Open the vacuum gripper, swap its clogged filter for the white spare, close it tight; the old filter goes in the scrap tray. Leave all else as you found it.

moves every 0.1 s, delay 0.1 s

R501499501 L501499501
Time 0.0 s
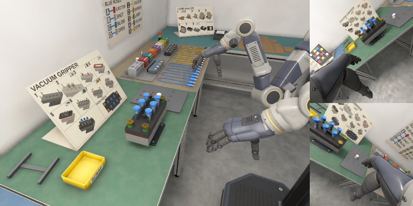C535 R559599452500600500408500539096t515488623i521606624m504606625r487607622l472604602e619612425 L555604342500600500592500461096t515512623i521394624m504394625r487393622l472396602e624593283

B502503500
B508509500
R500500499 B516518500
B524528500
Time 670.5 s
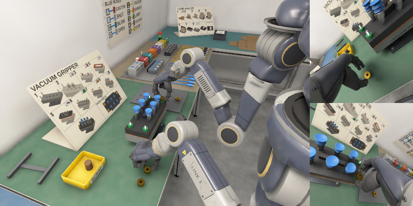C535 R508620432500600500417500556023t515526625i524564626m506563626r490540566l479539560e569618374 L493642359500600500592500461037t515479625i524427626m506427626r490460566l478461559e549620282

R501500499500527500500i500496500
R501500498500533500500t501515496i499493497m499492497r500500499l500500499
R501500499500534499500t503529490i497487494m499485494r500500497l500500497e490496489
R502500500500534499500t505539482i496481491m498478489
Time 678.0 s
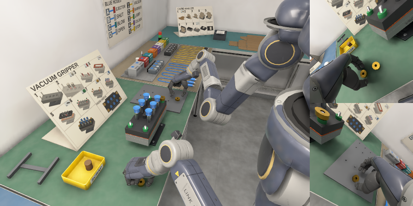C535 R531640471500600501404500529037t515521624i524573625m506572625r490541566l479539559e558612395 L489648347500600500592500461037t515479625i524427626m506427626r490460566l478461559e542618265

L501503499
hold
hold
Lt500495500i500506500m501505500
Lt500494500m501506500
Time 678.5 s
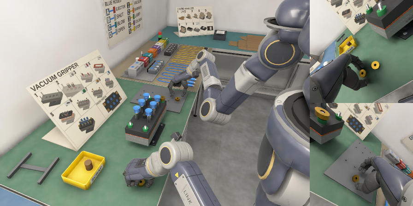C535 R531640471500600501404500529037t515521624i524573625m506572625r490541566l479539559e558612395 L489649347500600500592500461036t515479625i524428626m506427626r490460566l478461559e541617265

Lt500494500i500507500m500506500
Lt500494499i500507499m500507499
Lt500495499i500507499m500506499
Lt500500499i500501500m500506500
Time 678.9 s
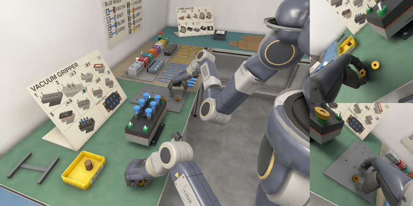C535 R531640471500600501404500529037t515521624i524573625m506572625r490541566l479539559e558612395 L489649347500600500592500461021t515472625i524436626m506435626r490460566l478461559e541617265

Lt500493498i499503499m500503498r500500499
Lt501484496i498506498m500505497r500500497l501500498
Lt502478494i498509497m499508496
Lt502480494r500500497l501499497
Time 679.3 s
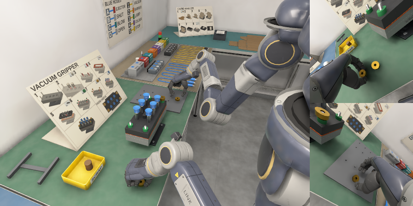C535 R531640471500600501404500529037t515521624i524573625m506572625r490541566l479539559e558612395 L489649347500600500592500461019t515471624i524438625m507436625r490460564l479461558e541617265

Li499510497m499510496r500500497
Lr500500497l500500498
Lm500510496r500500497l500500498
hold
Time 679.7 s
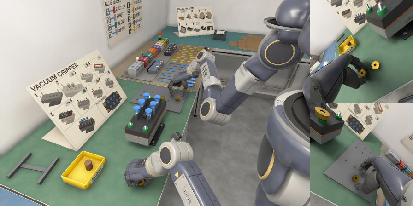C535 R531640471500600501404500529037t515521624i524573625m506572625r490541566l479539559e558612395 L489649347500600500592500461018t515470624i524438625m506436625r490460561l479460555e541617265

L500496499i498509497r500499497l500499498
L500492499
L501490499l500499498
L500489500r499499498l500499498
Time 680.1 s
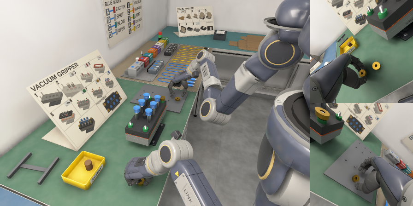C535 R531640471500600501404500529037t515521624i524573625m506572625r490541566l479539559e558612395 L489647347500600500592500461018t515470624i524438625m506437625r490459558l479459553e542618265

L497485503500498500500
L495481506500496500500
L495479507500495500500
L495479506500495500500
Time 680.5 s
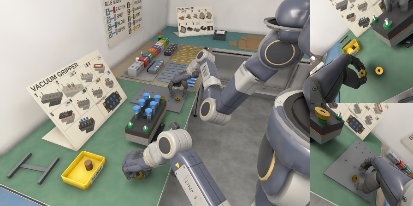C535 R531640471500600501404500529037t515521624i524573625m506572625r490541566l479539559e558612395 L487640349500600500594500465018t515470624i524438625m506437625r490458556l478458551e545619273

L494479506500495500500
L494479508500494500500
L493479512500493501500
L492480516500492501500
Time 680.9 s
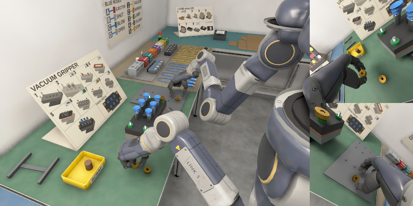C535 R531640471500600501404500529037t515521624i524573625m506572625r490541566l479539559e558612395 L484631352500600500596500474018t515470624i524438625m506437625r490458556l478458551e552619290

L492480518500492500500
L492480518500492500500
L492480518500492501500
L492480518500491501500
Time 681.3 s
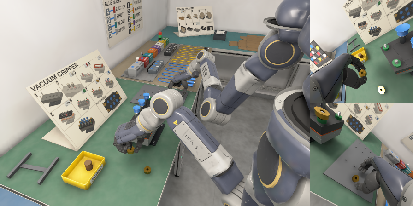C535 R531640472500600501404500529037t515521624i524573625m506572625r490541566l479539559e558612395 L480622361500600500599500486018t515470624i524438625m506437625r490458556l478458551e555614310

L492480517500491500500
L493481518500492500500
L495488520500493500500
L498495522500494501500
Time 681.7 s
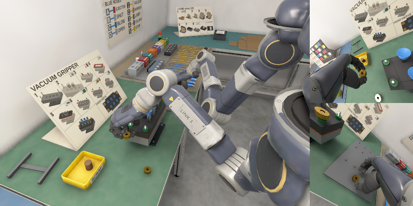C535 R531640471500600501404500529037t515521624i524573625m506572625r490541566l479539559e558612395 L477614370500600499600500499018t515470624i524438625m506437625r490458556l478458551e554606326

L499498523501494501500
L499498523501494500500
L499498523500494500500
L499499522500495500500
